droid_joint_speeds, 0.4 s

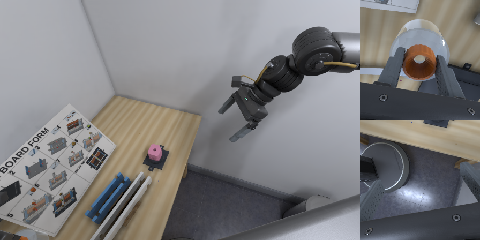R joints 107 63 -107 126 -55 15 73, 436 -262 335, 6 50 -87, 99 -11 0, 110. L joints 80 74 -105 140 -76 -20 126, 286 408 183, 0 0 -100, -45 -89 0, 43. Torso joints 871. Base. Head -14 49. Camera 126 -19 764, 64 -16 -75, -25 -97 0

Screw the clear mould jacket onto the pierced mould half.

[0.01, 0.00, 0.01, 0.00, -0.01, 0.01, 0.01, 0.00, 0.36, -0.62, -0.42, -0.10, 0.16, 0.05, 0.49, 0.70, -0.006, 0.000, 0.000, 0.000, 0.00, 0.00]
